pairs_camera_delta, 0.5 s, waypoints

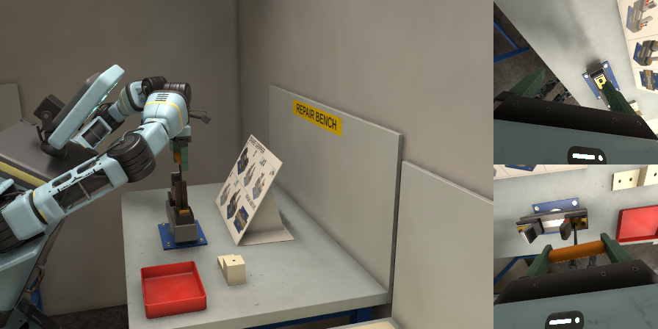R -201 -6 1520, 1 96 28, 35 26 -90, 89. L -313 -70 1787, 3 96 28, 86 12 -49, 110. Base. Camera 1546, -2 -96 -28

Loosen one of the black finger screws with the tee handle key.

R: position x=+1 y=+0 z=+2 rotation rx=-0.3 ry=-41.2 rz=-12.3 grip=-10 | L: position x=+0 y=+0 z=+0
